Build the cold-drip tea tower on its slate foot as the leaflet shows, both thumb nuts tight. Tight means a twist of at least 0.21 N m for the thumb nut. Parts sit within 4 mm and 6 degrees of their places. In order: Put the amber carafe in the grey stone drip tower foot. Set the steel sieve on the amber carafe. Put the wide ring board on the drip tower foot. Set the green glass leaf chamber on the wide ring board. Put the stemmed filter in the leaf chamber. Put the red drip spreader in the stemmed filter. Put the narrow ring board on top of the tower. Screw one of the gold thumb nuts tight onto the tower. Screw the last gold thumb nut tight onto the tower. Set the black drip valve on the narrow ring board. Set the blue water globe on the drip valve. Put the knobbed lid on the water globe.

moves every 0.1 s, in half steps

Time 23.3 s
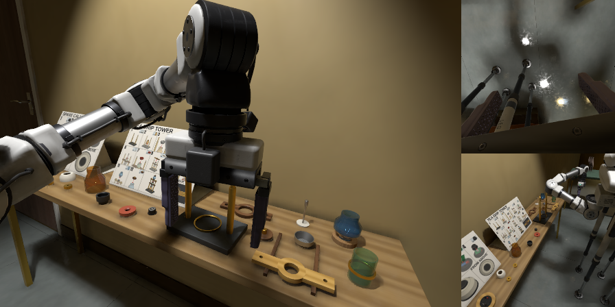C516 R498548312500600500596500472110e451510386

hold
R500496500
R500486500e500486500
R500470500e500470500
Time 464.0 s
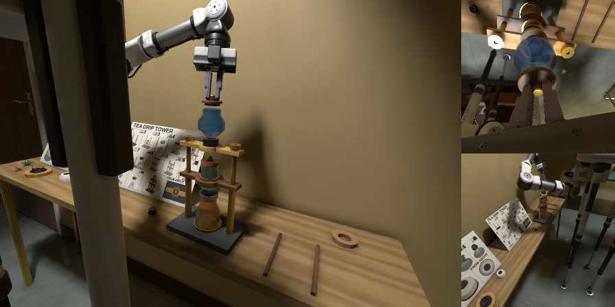C516 R489507398498594466600500494015e408485432

hold
R500504500
R500508500
R502510500
R502508500
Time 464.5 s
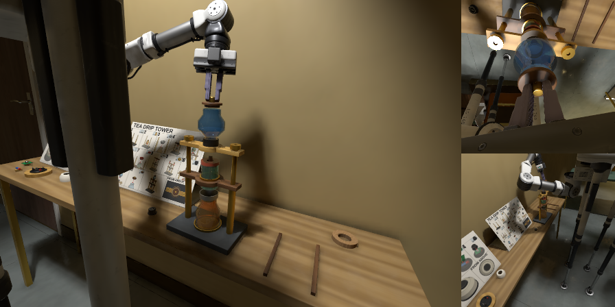C516 R490508398498594466600500494015e408485433

R500506500
R500504500
hold
R500502500
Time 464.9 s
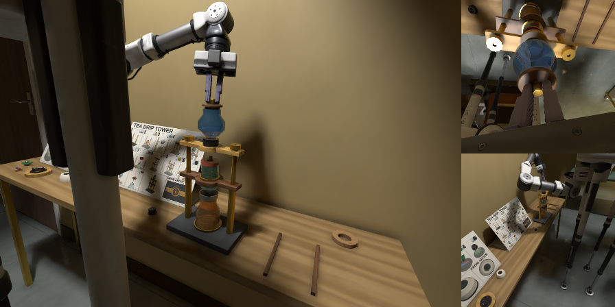C516 R490509398498594466600500494015e408486433

R500504500
R500504500
hold
R500502500
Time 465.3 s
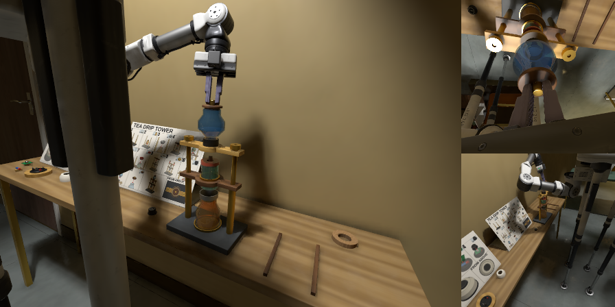C516 R490510398498594466600500494015e407486433

R500502500
R500504500
hold
hold
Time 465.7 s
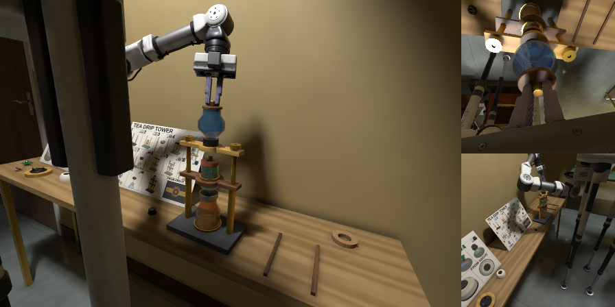C516 R490511398498594466600500494015e407487433

R500502500
hold
R500502500
R500500500
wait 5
R500500500500500500526
hold
hold
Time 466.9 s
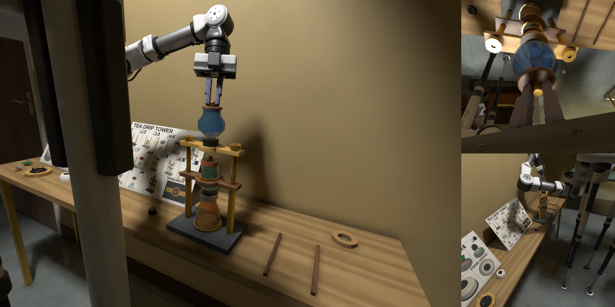C516 R490511398498594466600500494015e407487433

hold
hold
hold
hold
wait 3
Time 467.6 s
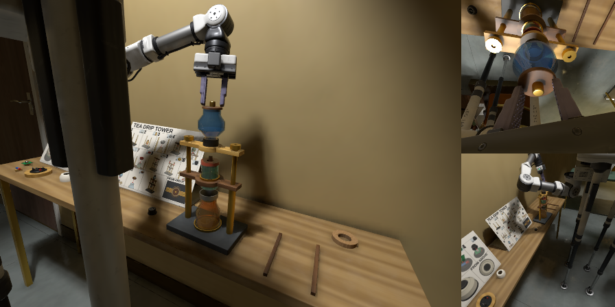C516 R490511398498594466600500494041e407487433

R500494502e496490496
R502484502500500500505e496476492
R504470502
R510458500500500500512
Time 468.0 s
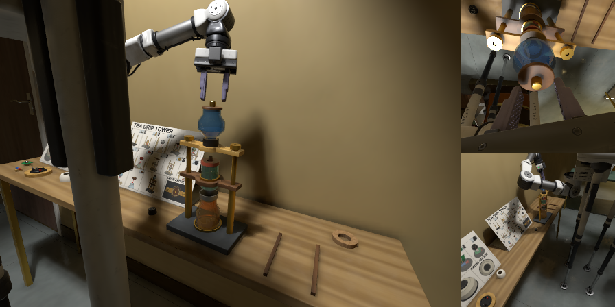C516 R490507398498594466600500494051e407483432

R524450498
R542446491500500500513
R564454485e566454499
R580466477500500500509
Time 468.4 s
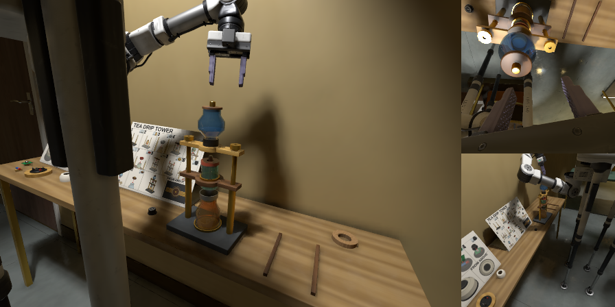C516 R500497396498594466600500494072e417476432

R588478472
R589484468500500498507
R589488468e586470488
R589490466502500498504e590480488
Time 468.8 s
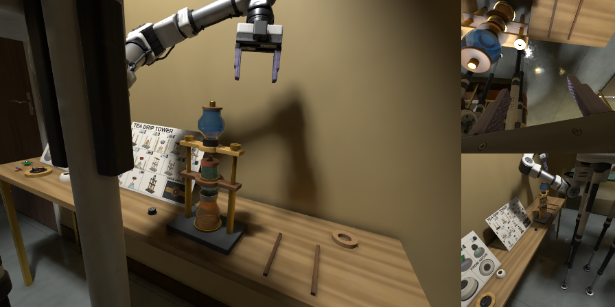C516 R519493390498594466600500494086e435469431

R589492466506500498500e596492488
R589494468508500498504e606510490
R587498468508500500500
R587500468506500500504
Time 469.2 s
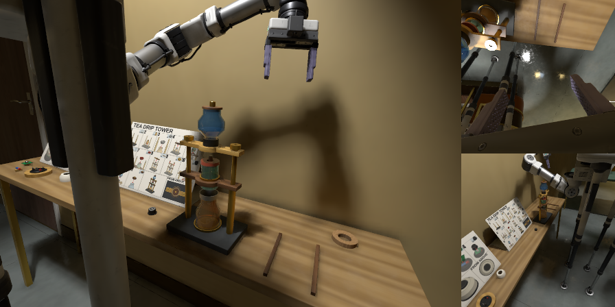C516 R537492383498596471600501494094e456469428

R587500468508498498500
R587498470508498498500
R582500472508500498500
R574500473506500498505
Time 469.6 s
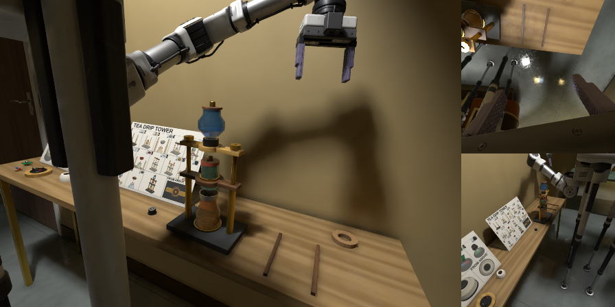C516 R554492377498597476600501494099e473466420

R564500477506500498500
R556498481
R546500485504500498500
R536500487
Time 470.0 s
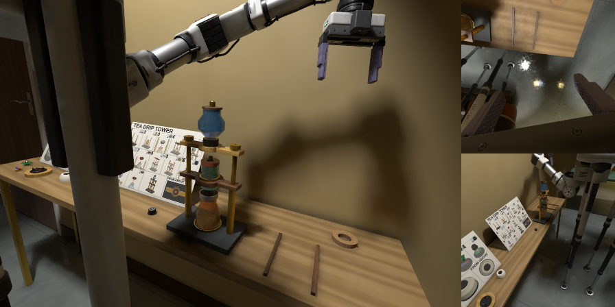C516 R565492373499598479600500494099e484466412

R524500492
R516500496502500500504
R508500498
hold
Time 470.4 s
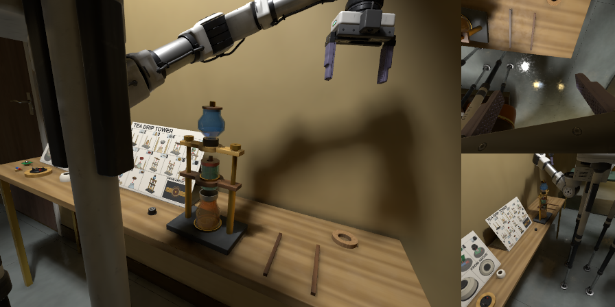C516 R568492372499598479600500494103e488466409

R500500500500500498497
hold
R498500500500500500500
hold
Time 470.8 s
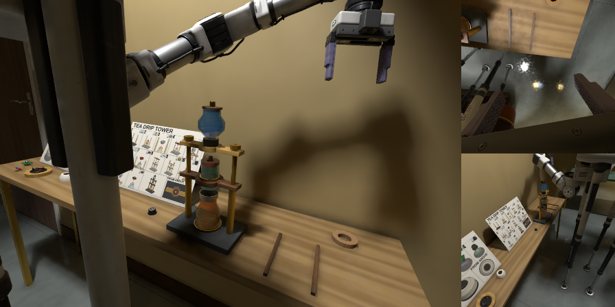C516 R568492372499598479600500494100e488466410

hold
hold
hold
hold
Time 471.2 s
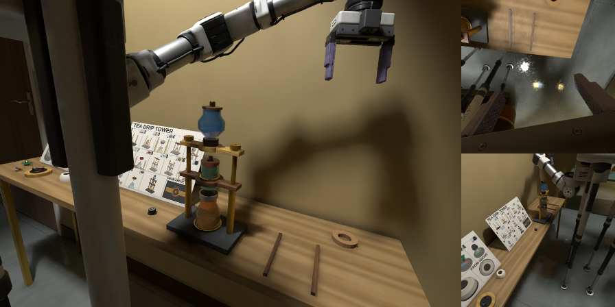C516 R568492372499598479600500494100e488465409

hold
hold
hold
hold
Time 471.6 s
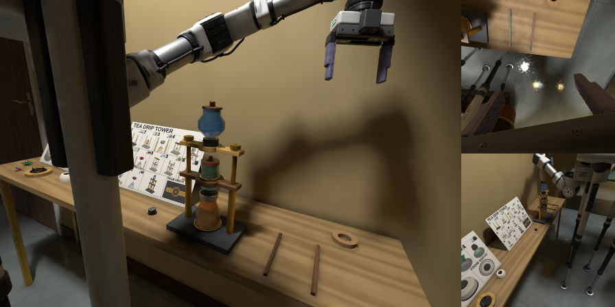C516 R568492372499598479600500494100e488465409

done
